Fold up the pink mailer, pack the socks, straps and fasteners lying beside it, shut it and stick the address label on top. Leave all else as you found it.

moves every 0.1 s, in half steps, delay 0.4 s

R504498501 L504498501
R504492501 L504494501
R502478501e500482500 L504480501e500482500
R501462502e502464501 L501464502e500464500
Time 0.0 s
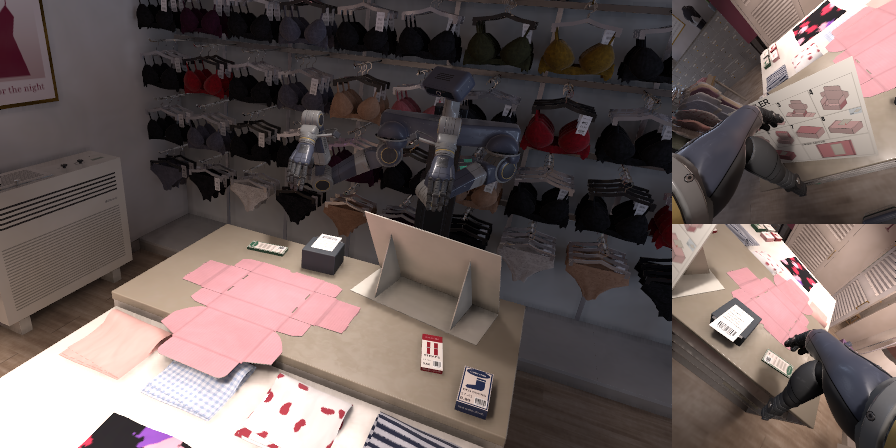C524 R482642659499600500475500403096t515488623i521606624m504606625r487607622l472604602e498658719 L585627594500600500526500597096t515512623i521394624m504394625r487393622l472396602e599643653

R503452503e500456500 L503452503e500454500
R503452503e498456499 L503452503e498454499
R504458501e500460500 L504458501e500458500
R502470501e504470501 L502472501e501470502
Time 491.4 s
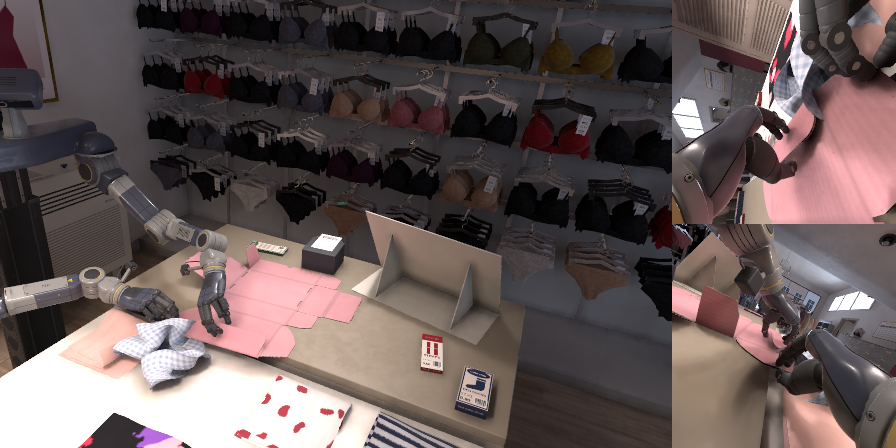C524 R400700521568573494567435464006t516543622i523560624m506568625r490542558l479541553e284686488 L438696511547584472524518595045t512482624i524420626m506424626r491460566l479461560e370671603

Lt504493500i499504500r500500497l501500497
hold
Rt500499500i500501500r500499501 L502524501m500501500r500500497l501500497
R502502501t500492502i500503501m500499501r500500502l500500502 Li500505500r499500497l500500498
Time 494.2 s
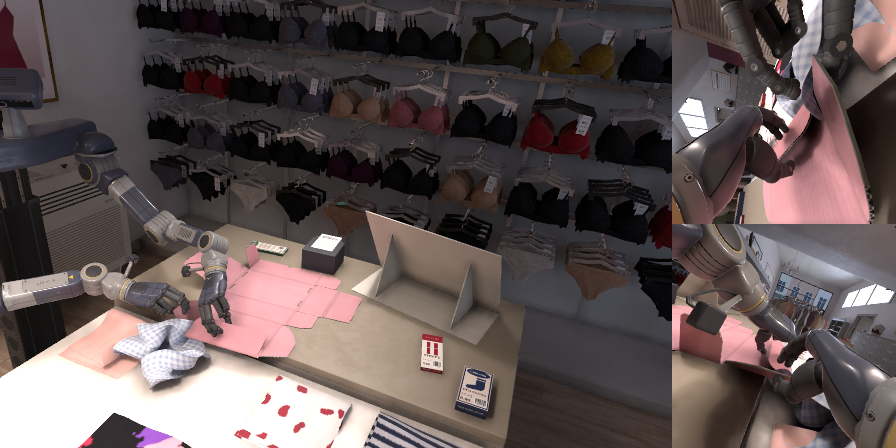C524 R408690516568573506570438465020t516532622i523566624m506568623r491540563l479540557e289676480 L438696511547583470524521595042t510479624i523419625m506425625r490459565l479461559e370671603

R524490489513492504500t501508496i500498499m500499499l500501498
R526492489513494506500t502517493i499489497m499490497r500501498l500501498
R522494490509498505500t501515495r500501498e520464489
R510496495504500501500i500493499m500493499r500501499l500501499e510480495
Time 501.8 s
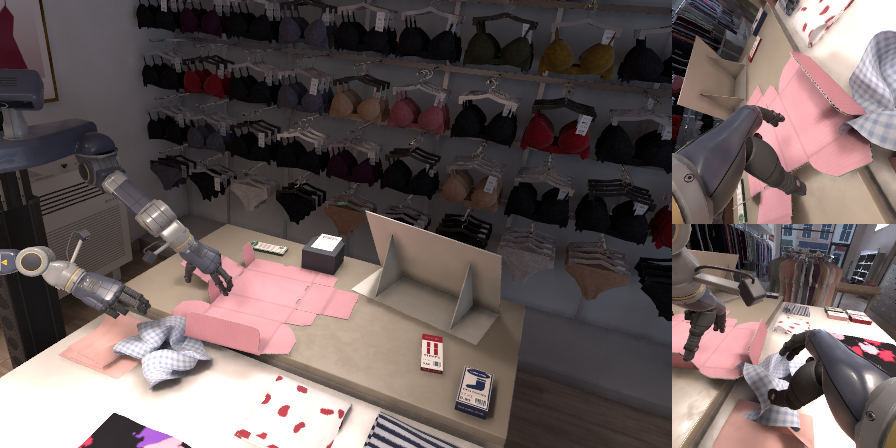C524 R389671492545581537583476450057t515511624i524583625m506583625r490540566l478539559e270635460 L425677530501595532404493525096t515512623i524394624m507394625r490460566l479461559e370655588

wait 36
R500500515490496497500t500504500i500499500m500498500 L506498502497514495500t500497501i500503501m500503500e510504516
R501500525482492497500t500508500i500496500m500496500r500500498l501500498 L513498500496528493500t500494502i500504501m500504500
R501500530480492496500t500503500i500499500m500499500r500500501l501500500 L513498500496534493500i500504501m500505500
R500500527478492496500t500508499i500496499m500496499r500500499l500500499 L512498502496534493500t500493501i500505500m500505500
R498502527478492496500t500501500i500499500m500499500r500500501l500500501 L512498502496534493500i500505500m500505500
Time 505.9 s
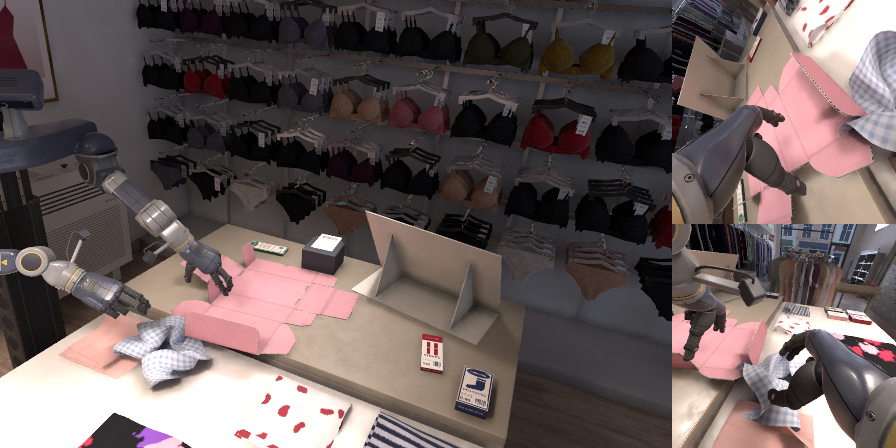C524 R389671492546581536583475451057t515511624i524583625m506583625r490540566l478539559e270635460 L425676530502595531404493527096t515512623i524394624m507394625r490460566l479461559e370655588

R498502527478492496500t500506500i500496500m500496500r500500499l500500499e516504503 L513498500496534493500i500504500m500505500
R498500527478492496500t500499500i500499500m500499500r500500501l500500501 L513496500496536493500t500497500i500505500m500505500
R498498527478492496500t500506499i500496500m500496499r500500499l501500500 L512496502496536493500t500497500i500505500m500505500
R498500527478492496500t500499500m500497500r500500501l500500501 L512498502496534493500t500497500i500505500m500505500
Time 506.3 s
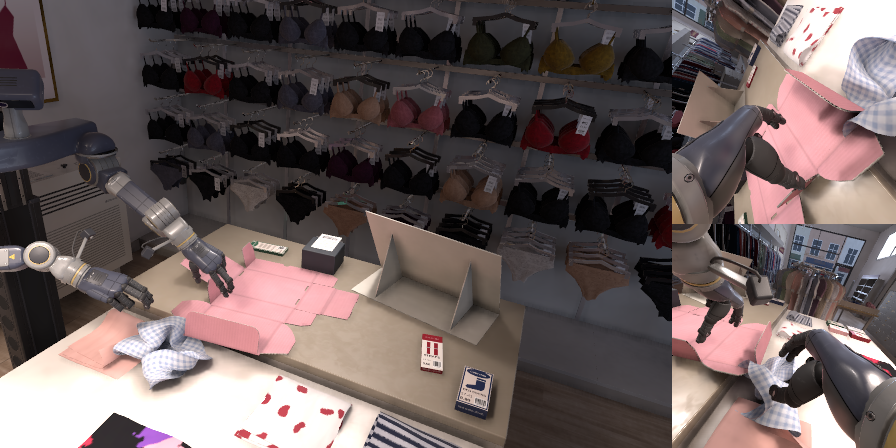C524 R389671497546585526585466461045t515519624i523579625m506579625r490540565l479539559e272636460 L429676529515595527413500550088t515504625i524401626m507400625r490460566l479461559e373659594

R496502526478490496500t500503500i500498500m500498500 L513498498496534493500t500497500i500505500m500505500
R497502524480490496500t501510498i500495499m500495499r500500498l500500498 L515498498496534493500t500497500i500505500m500505500
R499502523480492496500t500502500i500495500m500496500r500500501l501500500 L515498500495534494500t500493500i500505500m500505500
R501504525478492496500i500500501m500500501r500500501l500500501 L515498500495534494500t500492500i500505500m500505500
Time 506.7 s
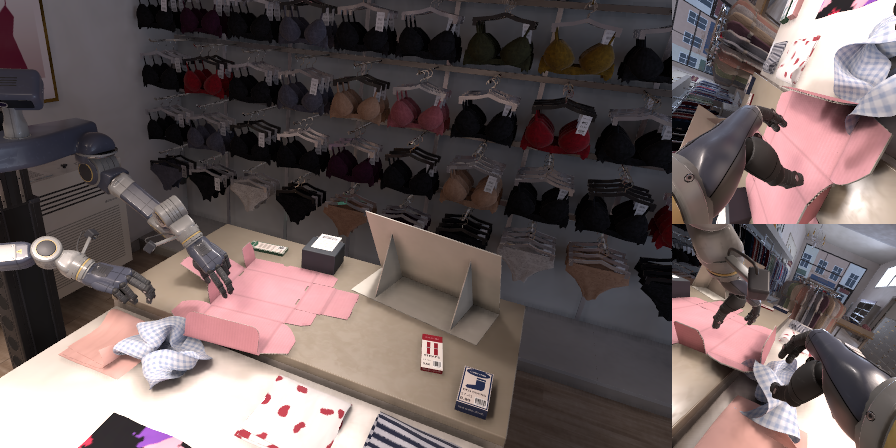C524 R389672502548586515586457472039t515522624i523576625m506576625r490540565l479539559e274637461 L432676528527594519430506571078t515500625i524407625m507407625r490460566l479461559e374663601

R498504527478492496500t500503500i500498500m500498500r499500500l501500500 L514496502496534493500t500490500i500505500m500505500
R498502527478492496500t500500501i500497500m500498500r500500501l500500501 L516498503496536493500t500498500i500505500m500505500
R498502529478492496500t500503500r500500499l501500500 L516498501496536493500t500495500i500505500m500505500
R500506529478492496500t501511497i499493498m500493498r500501498l500500498e522502504 L516498501496534493500t500498500i500505500m500505500
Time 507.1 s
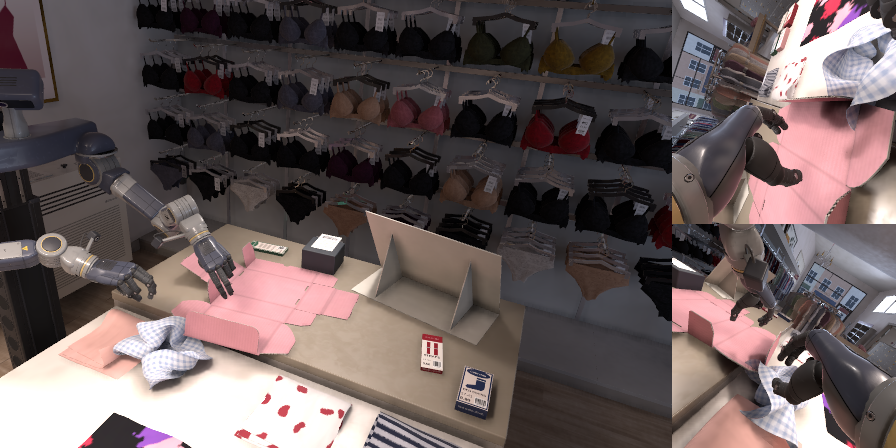C524 R389672505550586506586452484028t516528623i523571625m506571624r490540565l479539558e277639461 L435676527534593510448510585068t515496625i524413625m506412625r490460566l479461559e375666606

R501508530481490494500t500503500i500495500m500496500r500500501l500500501 L512496502496534493500t500494500i500505500m500505500
R504514528483492495500m500497501r500500501l500500501 L512496502496534493500t500497500i500505500m500505500
R508522528486494498500t499498502i501499501m500498501 L512496502496534493500t500493500i500505500m500505500
R511524524490498499500t500498500i500501500m501500500 L514498502496536493500t500496500i500505500m500505500
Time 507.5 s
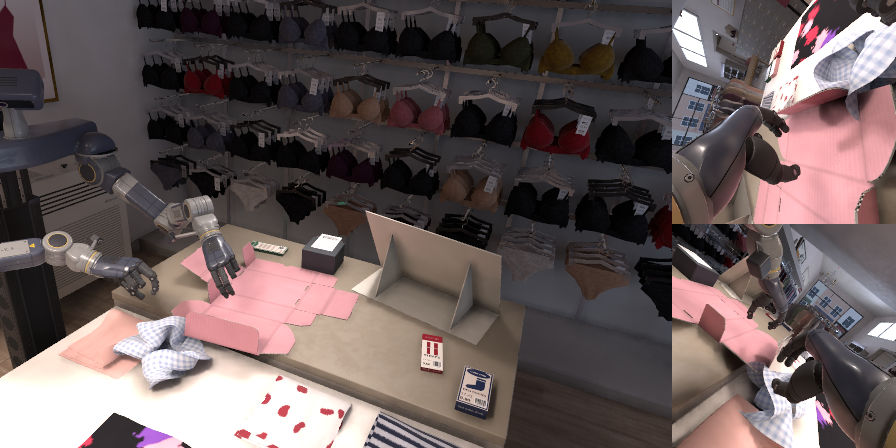C524 R389673511553584494585447499026t515528624i523568625m506569625r490540566l479539559e280641462 L440675527541591496477515596053t515487625i524420625m506419625r490460566l479461559e375667611

R511524520t500506498i500496499m500497499r500500499l500500499 L516500503496536493500t500492500i500505500m500505500
R509526517t500502500i500497500m500497500r500499500l501500500 L516504501496534493500i500505500m500505500
R510526514t500503500i500499500m500499500r500500499l500500499 L515510498496532493500t500494500i500505500m500505500
R510526514t501510497i499496498m500495498r500501498l500500498e515520511 L511526499498526493500t500494500i500505500m500505500
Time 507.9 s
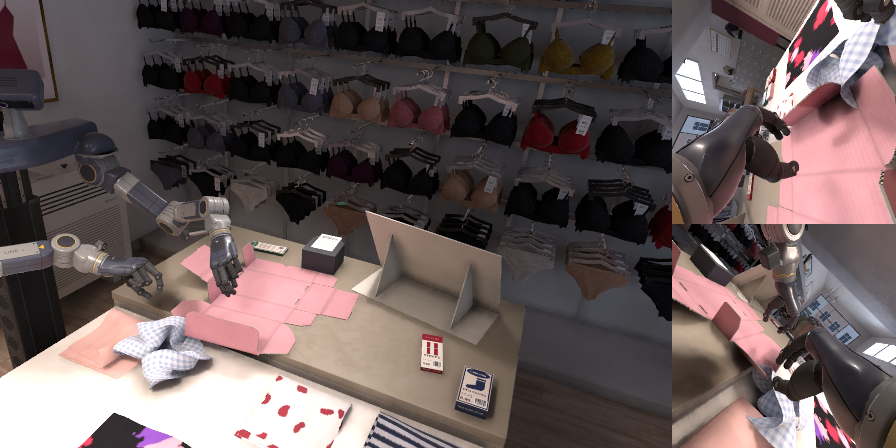C524 R391677517556582487583445510018t515531624i524564625m506564625r490540566l479539560e285644464 L443675526543588482503518598041t515481625i524427625m506426625r490460566l479461559e377665612

R510526514500498500500t500500501i500499500m500499500r500500501l500500501e514516510 L509540498499516496500t500494500i500505500m500505500
R512524510t500502500i500498500m500498500r500500501l501500500e512518510 L508546500t500494500i500506500m500505500
R510522507t499496502i501502501m500500501l500500501e510518509 L504544501498502499500t500494500i500506500m500505500
R510518507t500502499i500500501m500499500e510516509 L501542502t500497500i500502500m500503500
